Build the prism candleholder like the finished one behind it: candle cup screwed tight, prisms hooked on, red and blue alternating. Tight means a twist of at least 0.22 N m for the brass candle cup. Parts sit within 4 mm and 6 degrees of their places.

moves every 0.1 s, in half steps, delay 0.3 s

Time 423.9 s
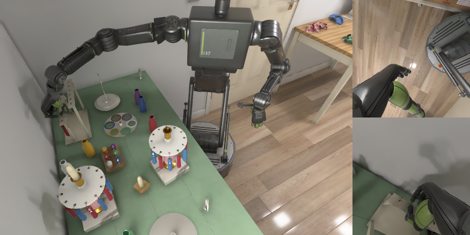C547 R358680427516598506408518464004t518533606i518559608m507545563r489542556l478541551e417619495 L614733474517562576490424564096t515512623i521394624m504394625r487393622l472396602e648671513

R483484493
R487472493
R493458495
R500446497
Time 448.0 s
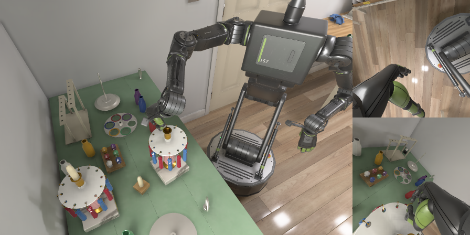C547 R478662393503600502435501576003t519534606i518559608m506545562r490543556l478542551e506603447 L670733431542562566512424564096t515512623i521394624m504394625r487393622l472396602e716671456

R502504501
R503504502t498503499i501494497
R503506502
R502506501
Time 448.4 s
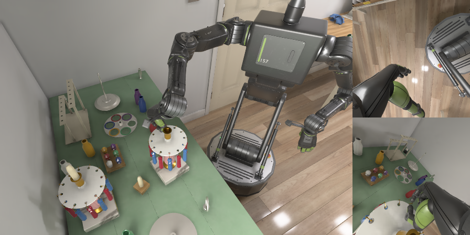C547 R479663392503600502435501576003t518534606i518559608m506545562r490543556l478542551e507603446 L670733431542562566512424564096t515512623i521394624m504394625r487393622l472396602e716671456

R502504501
R502502501
R502502501
hold
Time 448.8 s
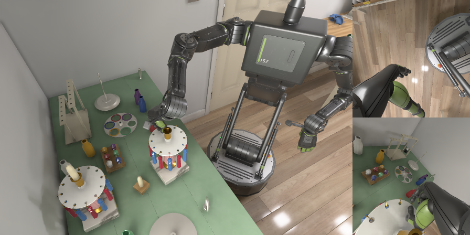C547 R479665392504600502435501576003t516533607i518558608m506545562r490543556l478542551e507604446 L670733431542562566512424564096t515512623i521394624m504394625r487393622l472396602e716671456

hold
Rt501503498i501496498
Rt500501499i500499499
Rt500499500i500501500
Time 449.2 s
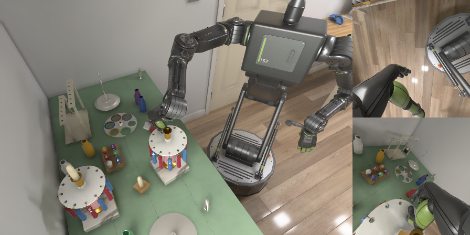C547 R479665392503600502435501576003t516533607i518558608m506545562r490543556l478542551e507605446 L670733431542562566512424564096t515512623i521394624m504394625r487393622l472396602e716671456

Rt500496502i500503500
Rt499494502i499505500
R500498503t500493501i499507500m500499505r500498504l501498504
R500500503t500493500i499505500m500498507r500499503l500499503
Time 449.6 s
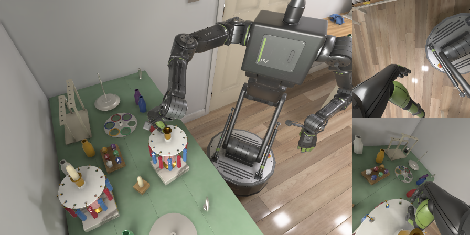C547 R479665392504600502435501576004t517533606i518559608m506545562r490543556l478542551e507605446 L670733431542562566512424564096t515512623i521394624m504394625r487393622l472396602e716671456

Rt501495500m500498508r500498507l501498506
R500498503t501496500m500500506r500499504l500499503
R499490504t501498500m500500505r500500504l500500503
R499482504t501499500r500500502l500500502
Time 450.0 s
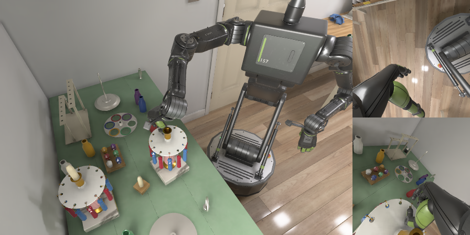C547 R479665392504600502435501576013t516526607i517566608m506543568r490542559l478541554e507605446 L670733431542562566512424564096t515512623i521394624m504394625r487393622l472396602e716671456

R495474507t500503500m500500502r500500502
R494470508t500504500r500500502
R495462511r500500502l501500501
R496450509l501500501e500466507
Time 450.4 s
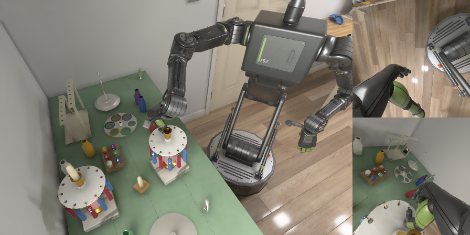C547 R479663393504600502435501576016t517524607i517566608m506543573r490541564l478540558e506604446 L670733431542562566512424564096t515512623i521394624m504394625r487393622l472396602e716671456

R497438508r500499501e505454503
R500430503e509456501
R502436501e512462501
R502450501e512468497
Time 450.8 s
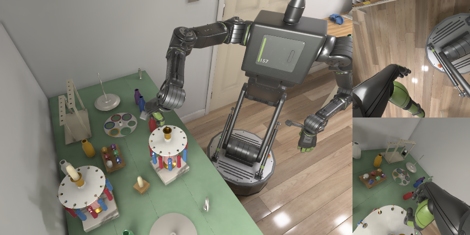C547 R477654394503600502435501576012t517528607i517566608m506543574r490541566l479539559e506599448 L670733431542562566512424564096t515512623i521394624m504394625r487393622l472396602e716671456

R500472503e508480499
R500490503
hold
hold
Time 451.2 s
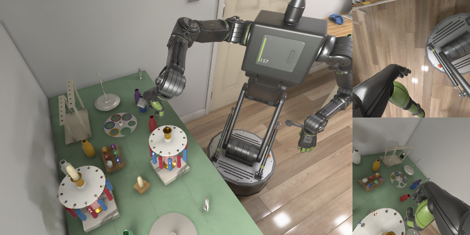C547 R477642394503600502435501576012t517528607i517566608m506543574r490540566l479539559e508590448 L670733431542562566512424564096t515512623i521394624m504394625r487393622l472396602e716671456

R493494500499490502500
R483494496498480503500
R476498493497470505500
R471506489495460504500
R464512484493452503500
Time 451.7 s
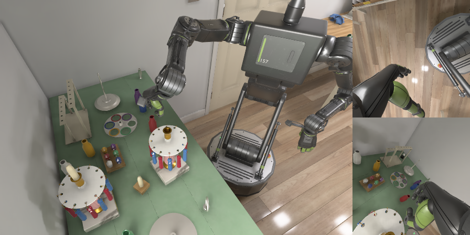C547 R477642394503600502432501574012t517528607i517566608m506543574r490540566l479539559e508589449 L670733431542562566512424564096t515512623i521394624m504394625r487393622l472396602e716672456

R461514482492446504500
R461514482492444504500
R464514482490444503500e473502545
R466518486490444503500e474504547
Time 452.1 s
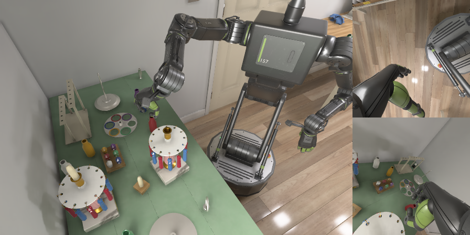C547 R470643391500600498414501551012t517528607i517566608m506543574r490540566l479539559e504589454 L670733431542562566512424564096t515512623i521394624m504394625r487393622l472396602e716672456

R468518490490444500500
R473520496491444499500
R477522501491444499500
R481528509490444497500
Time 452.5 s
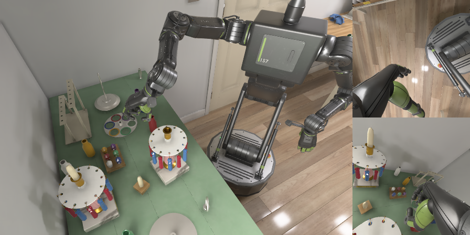C547 R462647387499600492401500511012t517528607i517566608m506543574r490540566l479539559e498590463 L670733431542562566512424564096t515512623i521394624m504394625r487393622l472396602e716671456

R487530518490444497500
R496532529491450496500e481522565
R504534535493458495500e486522561
R512528535495468497500e489524553
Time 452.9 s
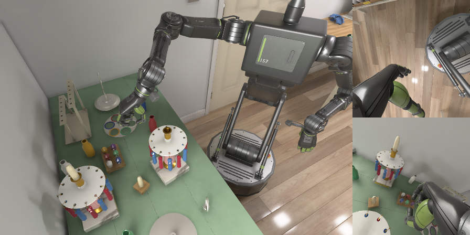C547 R457652386505599487405500469012t517528607i517566608m506543574r490540566l479539559e493595476 L670733431542562566512424564096t515512623i521394624m504394625r487393622l472396602e716671456

R512526531497478498500e493520544
R509514519e497508525
hold
R503496500500500500500
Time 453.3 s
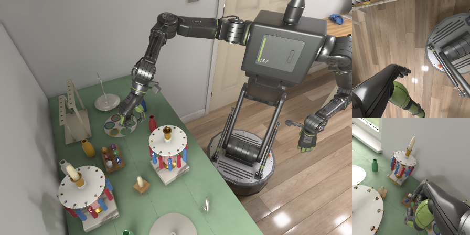C547 R457659393512598484420500440012t517528607i517566608m506543574r490540566l479539559e489601489 L670733431542562566512424564096t515512623i521394624m504394625r487393622l472396602e716671456

hold
B501499501
B509498505
R500498500 B522497513
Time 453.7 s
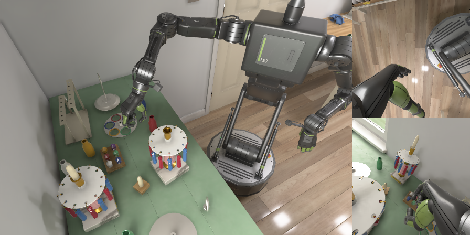C547 R458661395513598484423500437012t517528607i517566608m506543574r490540566l479539559e489602492 L670733431542562566512424564096t515512623i521394624m504394625r487393622l472396602e716671456

B536495522
B545494528
B548494530
B543494527
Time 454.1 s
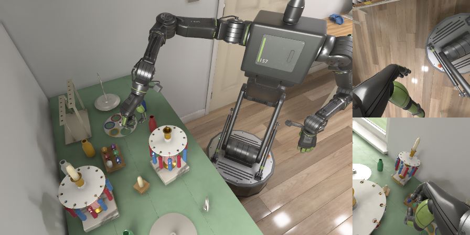C547 R458660391513598483424499435012t517528607i517566608m506543574r490540566l479539559e486602486 L669733429540563567511424564096t515512623i521394624m504394625r487393622l472396602e713671454

B532495520
B518497511
hold
hold
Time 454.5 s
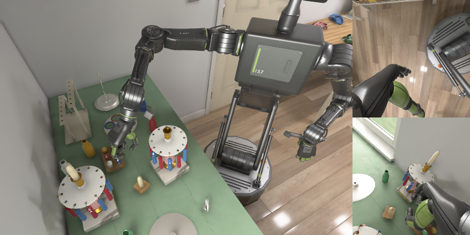C547 R453663358515598486430500429012t517528607i517566608m506543574r490540566l479539559e475602458 L661733415535562571505424564096t515512623i521394624m504394625r487393622l472396602e704671445

hold
hold
hold
hold
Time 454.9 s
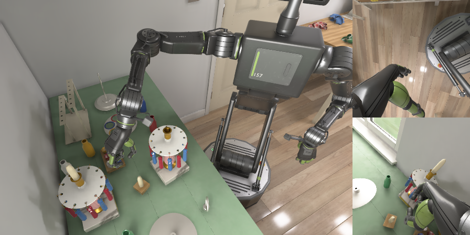C547 R454661353515598485431499428012t517528607i517566608m506543574r490540566l479539559e472602453 L660733414533562571504424565096t515512623i521394624m504394625r487393622l472396602e702671444

hold
hold
hold
Rt500500501i500501502m500500501
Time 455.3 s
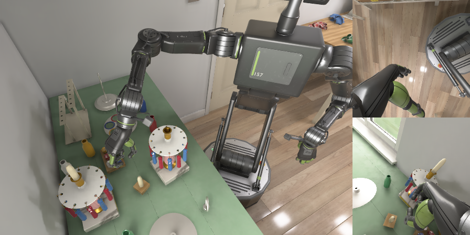C547 R453662352515598486431500428012t517528607i517566608m506543574r490540566l479539559e473602452 L660733413533562571504424565096t515512623i521394624m504394625r487393622l472396602e702671443

Rt501494508i499508510m500501510
Rt500480517i501522517m499515535
Rt500469516i505533513m499537547
Rt501468509i504527506m500558539
